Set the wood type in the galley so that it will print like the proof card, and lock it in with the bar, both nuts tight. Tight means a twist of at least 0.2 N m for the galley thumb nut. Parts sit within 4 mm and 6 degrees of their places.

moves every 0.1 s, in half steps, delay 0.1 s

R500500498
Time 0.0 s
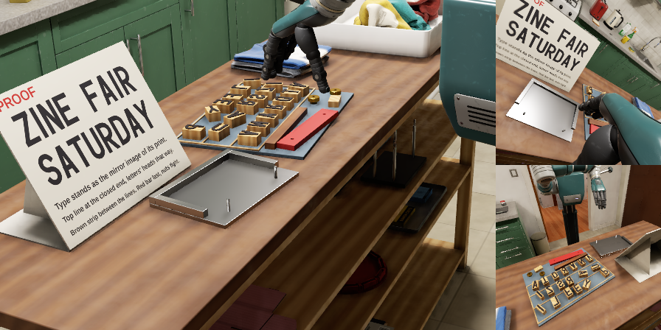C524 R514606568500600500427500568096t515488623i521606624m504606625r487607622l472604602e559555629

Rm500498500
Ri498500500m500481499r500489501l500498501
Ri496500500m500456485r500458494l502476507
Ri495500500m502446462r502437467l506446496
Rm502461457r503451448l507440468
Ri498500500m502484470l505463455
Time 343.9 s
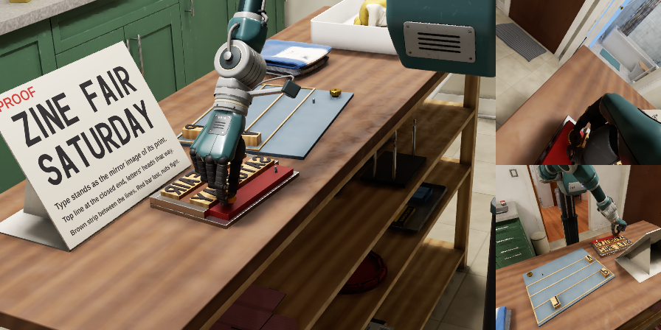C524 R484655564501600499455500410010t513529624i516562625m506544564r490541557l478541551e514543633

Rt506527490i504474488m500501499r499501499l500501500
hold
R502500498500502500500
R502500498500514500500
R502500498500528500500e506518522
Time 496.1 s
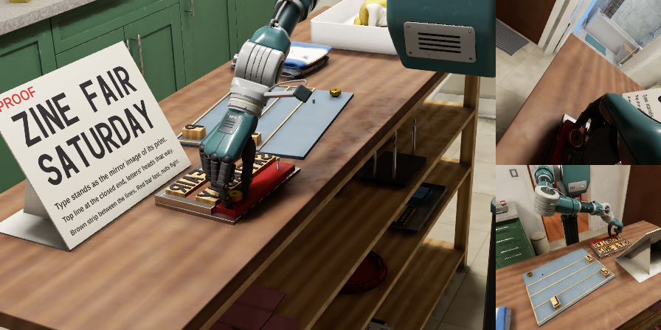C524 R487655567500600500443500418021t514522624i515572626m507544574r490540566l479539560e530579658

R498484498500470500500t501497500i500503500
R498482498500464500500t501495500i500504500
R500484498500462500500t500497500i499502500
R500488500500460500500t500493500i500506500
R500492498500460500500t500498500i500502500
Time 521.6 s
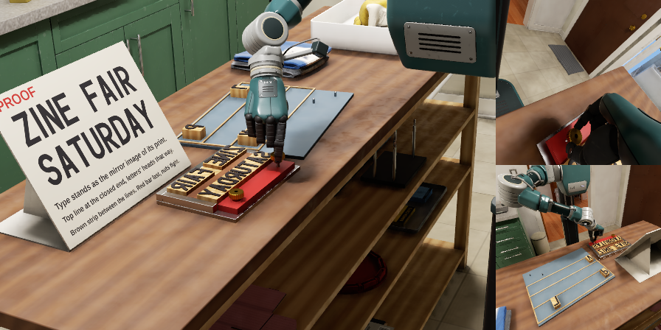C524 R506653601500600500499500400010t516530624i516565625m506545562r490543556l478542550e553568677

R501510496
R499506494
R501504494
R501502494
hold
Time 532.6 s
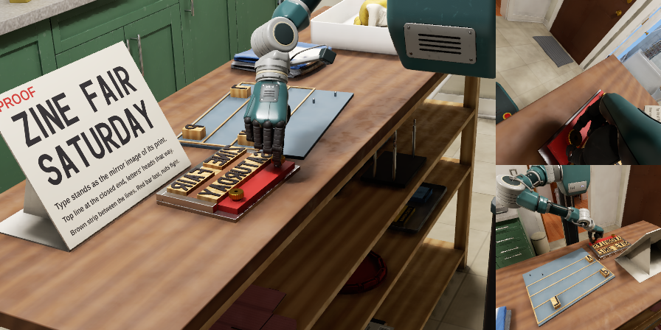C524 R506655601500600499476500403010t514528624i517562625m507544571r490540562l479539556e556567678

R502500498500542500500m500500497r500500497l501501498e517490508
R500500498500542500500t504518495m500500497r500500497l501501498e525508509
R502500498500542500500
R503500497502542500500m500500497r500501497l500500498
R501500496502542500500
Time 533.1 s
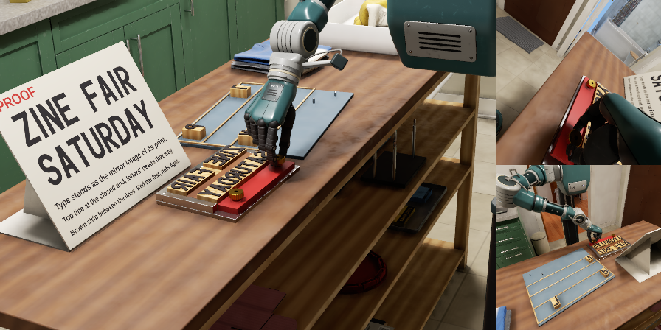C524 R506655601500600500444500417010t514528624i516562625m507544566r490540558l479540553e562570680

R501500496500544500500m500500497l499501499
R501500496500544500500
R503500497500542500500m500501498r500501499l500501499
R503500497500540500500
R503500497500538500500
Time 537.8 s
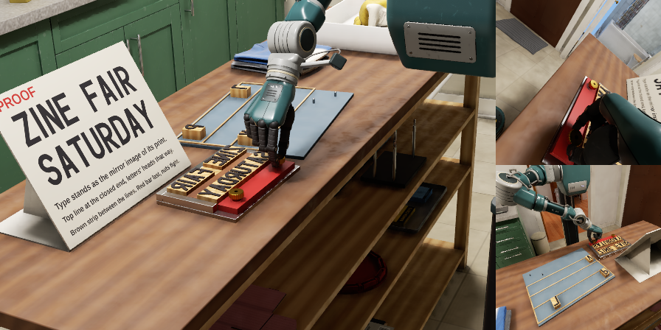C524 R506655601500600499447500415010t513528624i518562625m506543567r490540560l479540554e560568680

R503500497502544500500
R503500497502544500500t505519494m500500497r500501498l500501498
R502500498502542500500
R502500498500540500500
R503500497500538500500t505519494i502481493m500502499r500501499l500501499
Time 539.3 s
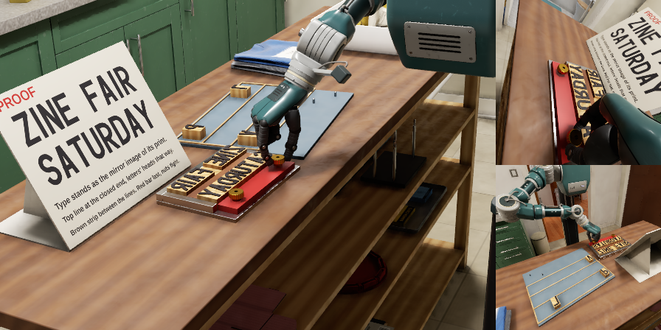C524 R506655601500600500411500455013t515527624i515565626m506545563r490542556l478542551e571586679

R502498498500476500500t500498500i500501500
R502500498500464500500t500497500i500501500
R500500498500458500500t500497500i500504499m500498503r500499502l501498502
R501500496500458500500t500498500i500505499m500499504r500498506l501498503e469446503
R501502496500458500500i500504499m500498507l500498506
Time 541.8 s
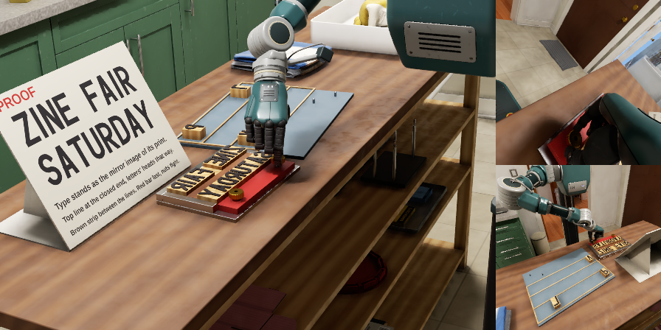C524 R506655601500600499483499401012t515526624i516563625m507544573r490540565l479539559e556569678

R500500500502542500500t502518495i503481493m500500497r500500497l501500497
R500500498500544500500t502518495i503479493m500500497r500500497e515488507
R500498498500542500500m500500497r500500497l501500498e528514510
R502500498500542500500m500500497r500500497l500500498
R502502500500542500500i503480492m500500497r500500497l500500498
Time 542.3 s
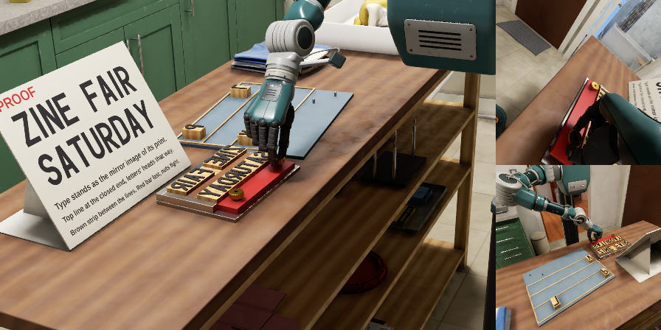C524 R506655601500600500450500414011t515528624i516562626m507544568r490540561l479539555e560568679

R502502498500544500500
R502502498502544500500m500500497r500501497l500501498
R502500498502544500500
R502500498502542500500m500500497l500501498
R502500498500540500500
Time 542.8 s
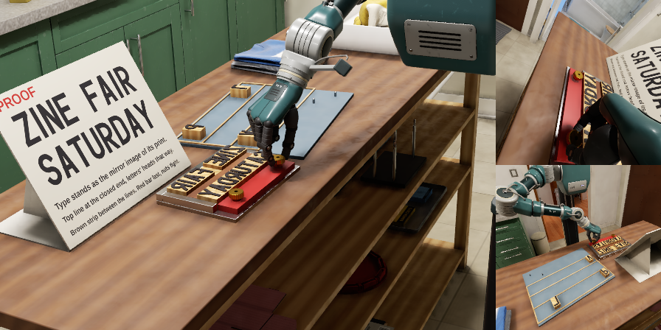C524 R506655601500600500422500438010t514528624i515562625m507544564r490541557l479540552e569580680

R502500498500536500500i503481493m500501498r499501499l500501499
R502500498500528500500
R502500498502520498500
Ri503480493r500502499
R502500498
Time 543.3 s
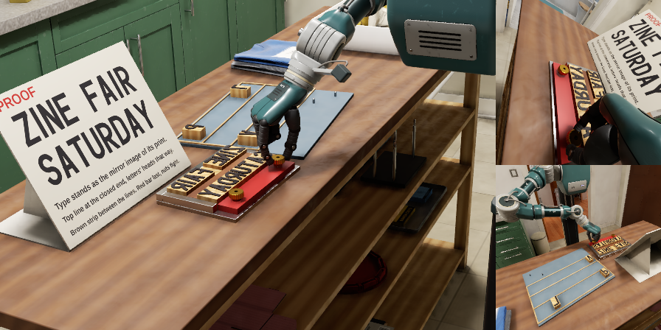C524 R506655601500600500410500456011t515528624i515562625m507545562r490542556l478541551e572587679

R502500498500500500500
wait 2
Rt501509498i501490497
R504500499t500499500i500499500
R504500499500496500500i500501500
R502500498500488500500t500498500i500501500
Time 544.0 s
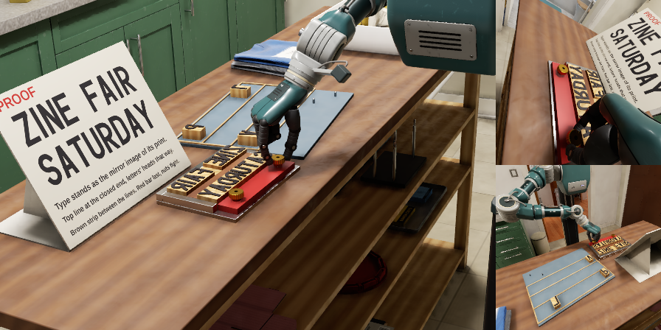C524 R506655601500600499410499456013t515527624i515565626m507545562r490543556l478541551e573587679

R502500498502474498500t500498500i500501499
R501500496502464498500t500497500i500501499e480460508
R501500496500460500500t500497500i500505499m500499504r500498504l500499502
R501500496498458500500t500498500m500498507r500499504l500498505
R501500496500458500500i500503500m499499508r500498507l500499504
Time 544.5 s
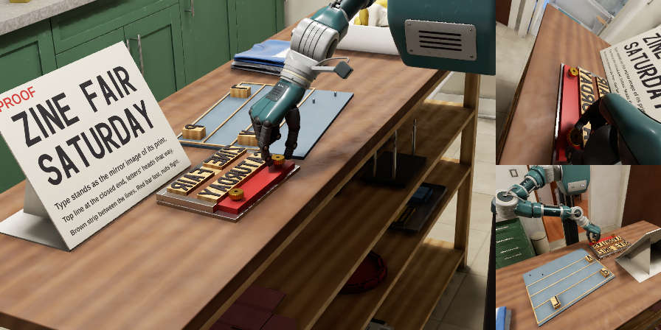C524 R506655601500600500424500435018t515524624i515569625m507544565r490542558l478541553e568578681

R501500496500458500500m499500506
R501500496500458500500i500499500m500500502r500500503l500500502
R500498498500458500500m500500502r500500502
R500498498500458500500m500500502r500500502
R500500498500458500500l501500502
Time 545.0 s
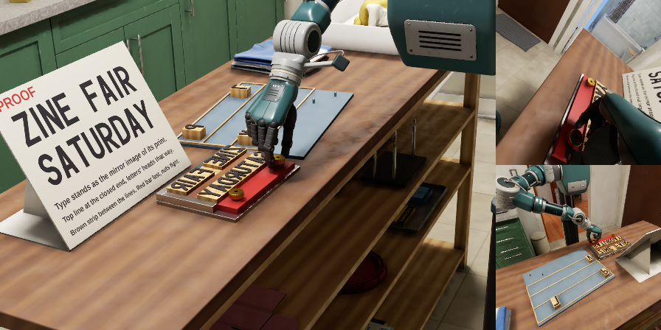C524 R506655601500600500453500412019t515523624i515571625m506543572r490541564l478540557e558566679

R501500496500458500500m500500502r500500502
R501500494500458500500
R501500496500458500500l500499501
R501500496500462500500t500502500i500499500
R501498496500472500500
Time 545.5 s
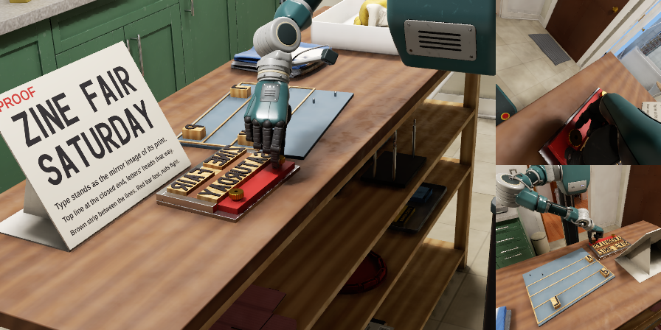C524 R506655601500600500487500401018t515523624i515571625m506543574r490541566l479539559e555569677

R501500496500482500500t501507499i501493499m500500498r500500498l500500499
Rt500503500i500496500m500501500r500500499l501500500
Rt500498501i500497501
R501498496i500498501r500500501l500500501
Rt500498500i500496500m500500501
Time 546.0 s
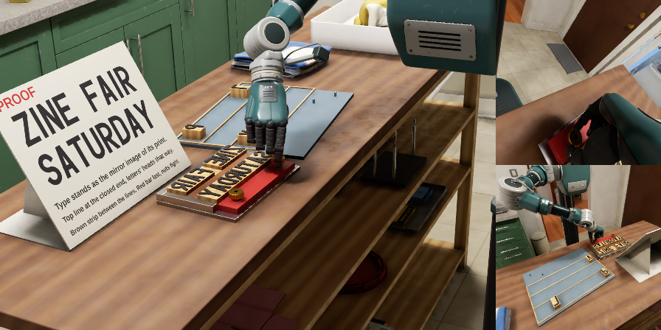C524 R506655601500600499498499400015t515525624i515566626m506544574r490540565l479539559e554570677

R501500496500504500500i500494500e496492499
R500500498500510500500i500494500
R500498498502524500500t501507499i501495498r500500499l500500499
R502500500502534500500t501514497i502489496m500500497r500500497l501500498
R502500500500540500500t502521495i503482493l501500497
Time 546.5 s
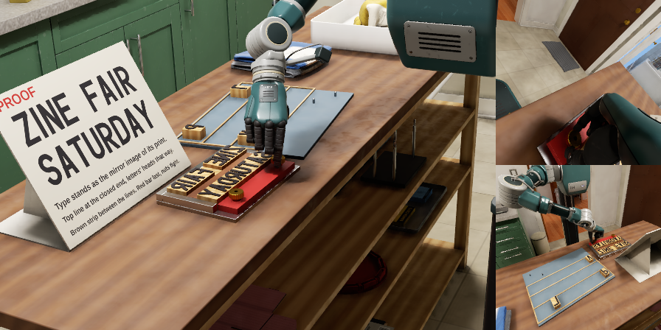C524 R506655601500600500487500401012t515526624i516562626m506544574r490541566l478539559e555567677

R502500498500542500500i503481493m500500497r500500497e517490508
R500500498500544500500i503479492m500500497r500500497l501500497e521500509
R500500498500542500500m500500497r500500497
R502500498500542500500i503480493m500500497r500500497l501501498
R502500498500542498500t503519494m500500497r500500497l500500498
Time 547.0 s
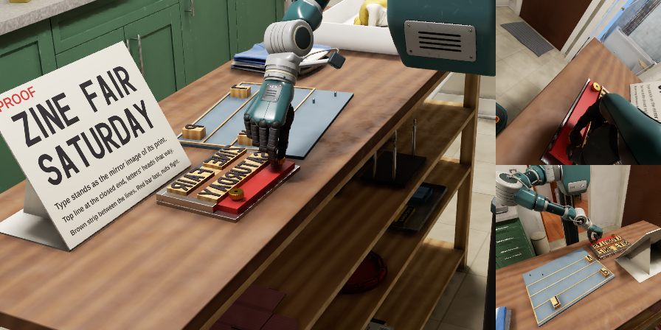C524 R506655601500600499453500412010t514528624i515562625m507544569r490540561l480539555e559567679

R502500498500544500500
R502500498500544500500i504479492m500500497r500501497l500500498
R502500498502542500500i504480493m500500497
R500500498502542500500
R501500496500540500500t504517495m500501498r499501499l500501499
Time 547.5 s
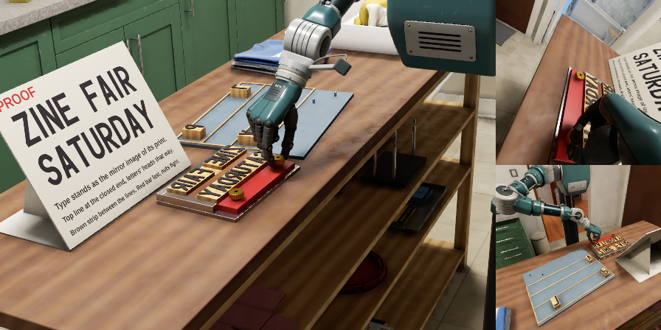C524 R506655601500600500424500435010t514529624i517563626m507544564r490541557l479539552e569580680

R503500497500538500500
R503500497500528500500i501479492r500501499
R501500496502520500500
Rt504518495i502480493r500501499l500501499
R503500497
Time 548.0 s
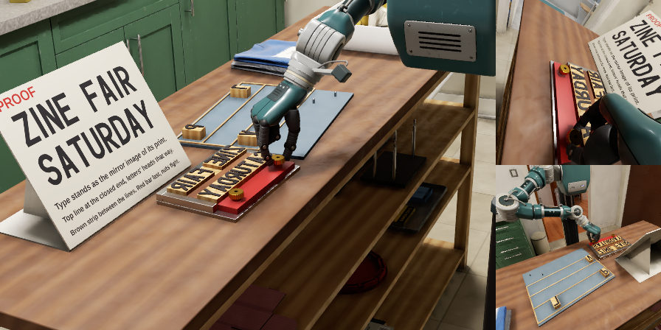C524 R506655601500600500410499456011t516528624i515563626m507545563r490542556l479540551e572587679

hold
Ri503479492
hold
Rt501509498i502489497
Rt500501500i501500500
R501498494500498500500t500499500i500501500
R501498496500492500500t500499500i500501500
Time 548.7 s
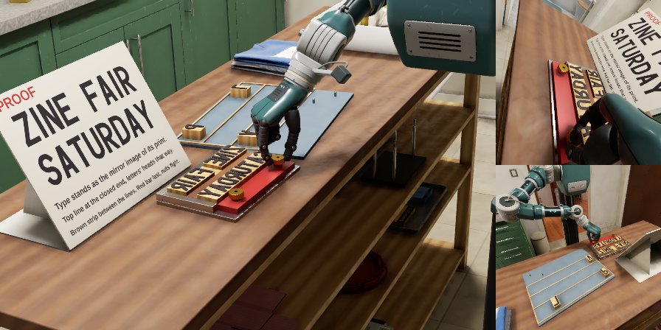C524 R506655601500600500410500456012t515528624i516565626m507545563r490543556l478541551e572586679

R501500496500482500500t500498500i500501500
R500500498500470498500t500498500i500502500
R500500498500462500500t500495500i500506500m500498503r500500503l501498502
R500500498500458500500t500497500i500504500m500498507r500499503l500498505e474448507
R500500498500458500500t500499500m500498507r500498507l500499504
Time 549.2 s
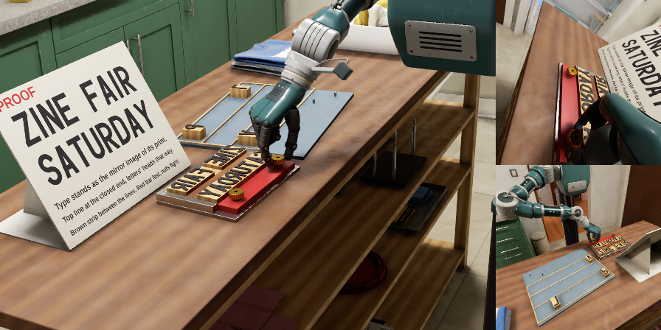C524 R506655601500600500422500437018t515523624i515569626m507544565r490542557l479540552e568579680

R498498498500458500500i500500499m499500506r500499504l500500506
R500500498500458500500m499501505l501500504
R500500498500458500500m500500502r500500502l501500503
R500498498500458500500m500501502e467464491
R498500498500458500500r500500502l500500501
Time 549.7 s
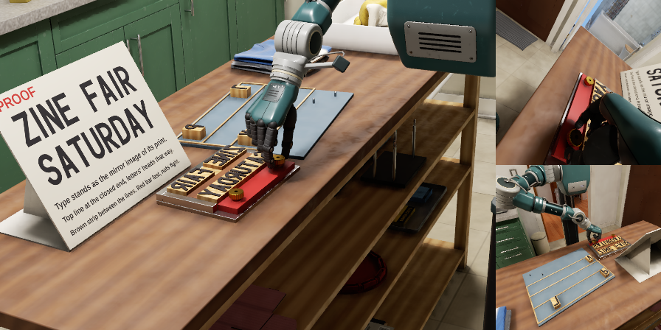C524 R506655601500600500450500413018t515523624i515570625m506543573r490541563l479539559e558566679

R503500497500458498500r500500502
R503498495500458500500m500500501
R503498495500458500500
R503500497500460500500r500499501
R501500496500468500500
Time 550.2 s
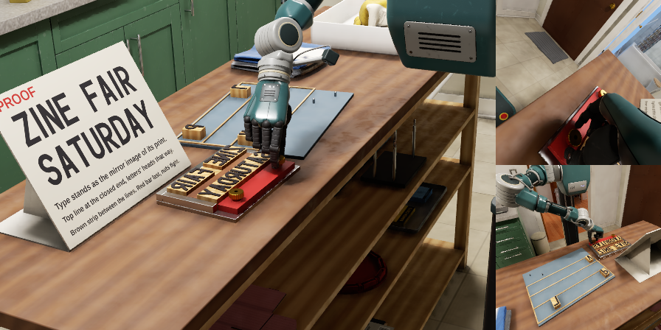C524 R506655601500600500484500401019t515523624i515571625m506543574r490541565l479539559e555569677

R501500496500478500500t500506499i500496499m500500499
R501500496500488500500t500502500i500499500m500501500
R500500498500494500500t500504500i500497500m500500501
Rt500499500m500500501
Ri500497500
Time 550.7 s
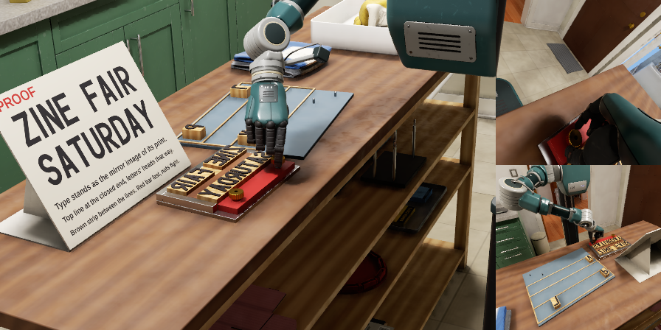C524 R506655601500600499498499400015t515526624i516568625m506544575r490540566l479539559e554571677

R501500496500504500500i500497500
R501500496500508500500t500499500
R502498498500516500500i500497500
R502498498502528500500i500497500
R500498498502538500500i500497500
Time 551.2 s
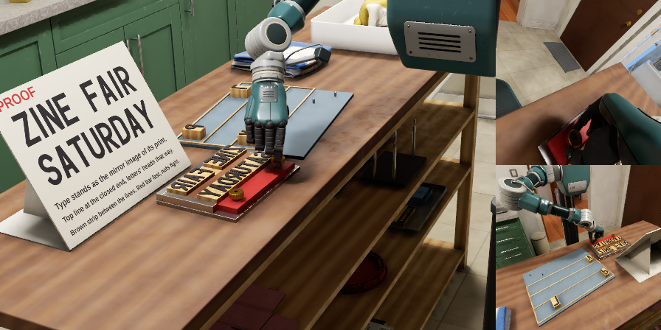C524 R506655601500600499490499400015t515525624i516565625m506544575r490540566l479539559e556569677

R501500496500542500500t500505499i500497499m500500499e507474506
R500500498500542500500t501512497i501490497m500500497r500500498l500500498
R500498498500542500500t501514497i501488496r500500497e519496508
R500498498500542500500m500500497r500500497l501500497e534526512
R500500498500544500500t502513497i502487496m500500497r500500497
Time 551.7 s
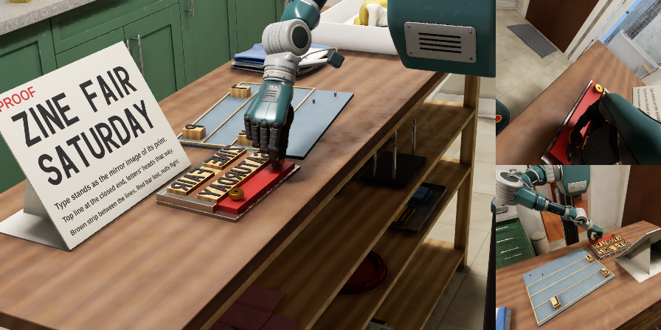C524 R506655601500600500456500410011t515527624i515563625m506544572r490540564l479539557e559568679

R500500498500544500500m500500497r500500497l501501498
R500500498500542500500t501513497i502486496m500500497r500500497l500500498
R500498498500542500500m500500497r500500497l500500498
R500498500502542500500t502514496i502485495m500500497l500500498
R500498500502542500500m500500497r500501497l500501498
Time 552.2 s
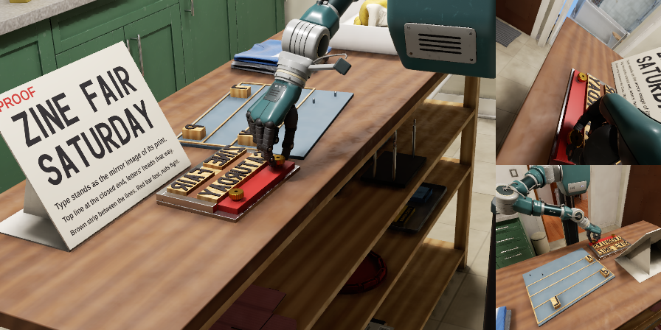C524 R506655601500600499427500432011t515528624i515563625m507544567r490540559l479540554e568579680

R502500498502540500500t502515495i503484494m500500497l500501498
R502500498500534500500t501517495i503482493
R502498498500524500500i503481493m500501498r499501499l500501499
R502498500500514500500l500501499
Ri502482494r500502499
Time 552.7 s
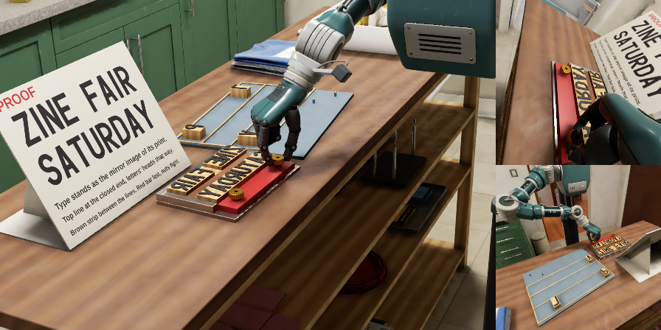C524 R506655601500600499411500455010t515529624i517563625m507545563r490541557l478541551e572587679

hold
hold
R500500498t501508498i501490497
Rt500499500i501500500r500499500
R500498498502494500500t500499500i501501500
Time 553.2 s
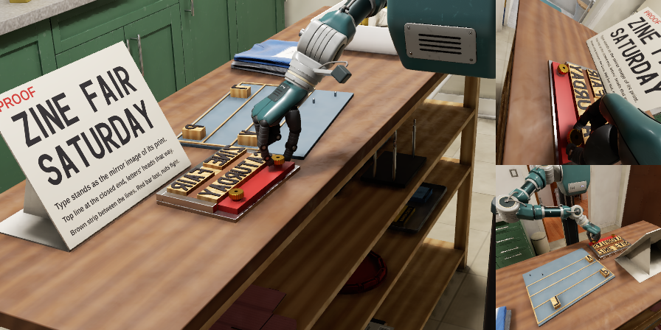C524 R506655601500600499410500457012t515528624i516565625m507545563r490542556l478542551e572587679

R500498498502486500500t500499500i501501500
R501500496500474500500t500498500i500501500
R501502496500464500500t500498500i500502500
R500500498500460500500e478450506
R501498496500458500500i499502500m500499503r500499502l500499501
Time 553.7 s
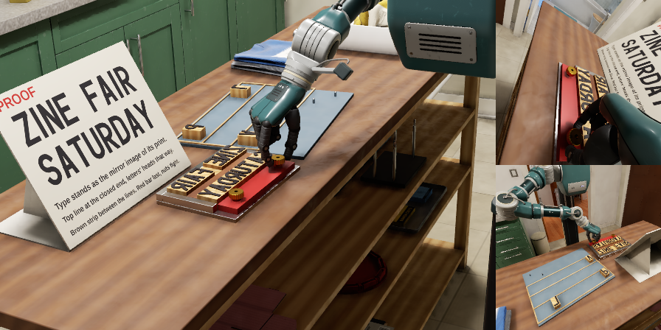C524 R506655601500600500422500437016t515526624i517568626m507545563r490542556l478542551e570581680

R501498496500458500500t500498500m500499507r500499503l501497503
R503500495500458498500i499501500m500498507r500499507l500498505
R501500496500458498500i499501500m500500506l500499503
R498500498500458500500m500500504l500500502
R498500498500458500500r500500502l501500502
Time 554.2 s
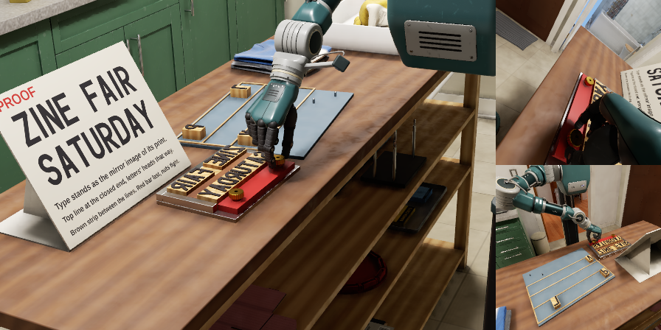C524 R506655601500600500450500414018t515524624i515570626m507543572r491540563l478539555e559567679

R500498498500458500500m500500502r500500502
R501498496500458500500l500500502
R503500495500458500500r499500502l500500502
R503500495500458500500
R501500496500462500500t500501501i500498500r500500501l500500502
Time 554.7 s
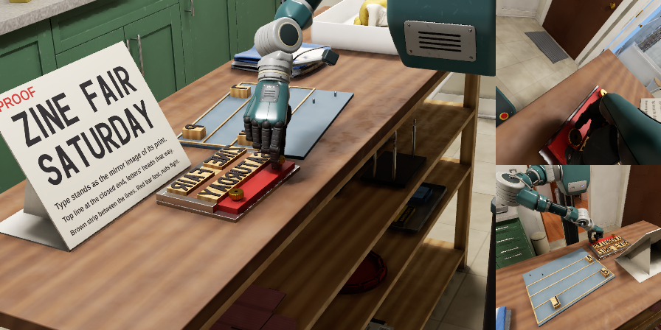C524 R506655601500600500483500401018t515524624i515570626m507543574r490540566l479539559e555567677

R501500496500472500500t500502500i500496499l500500501
R501500496500484500500t501508499i501491498m500500498r500500497l500500498
R501500496500492500500t500504500i500496500m500500501r500500499l501500500
R500500498t500499500r500500501l500500501
Rt500505499i500497499m500500501r500500501l500500501
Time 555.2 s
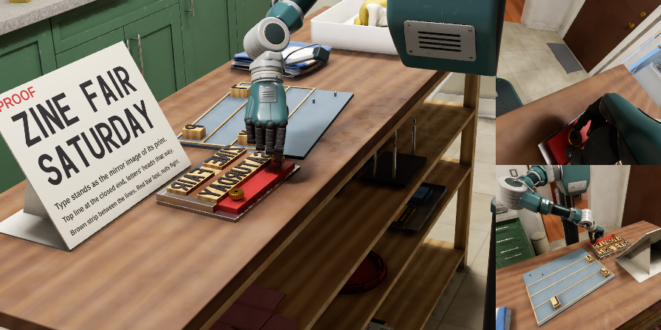C524 R506655601500600500498500400014t515525624i515565625m507543574r490540566l479539560e553570676

R500500498500502500500t501513496i502489496m500500497r500501498l500500498
R500498498500506500500t502520494i503484494r500500497
R502498498500510500500i502485495m500500497r500500497l501501497
R503498497500522500500i502484495m500500497r500500497
R503498497500534500500m500500497r500500497l501501498e511480506
R503498497500540500500m500500497r500500497l500500498
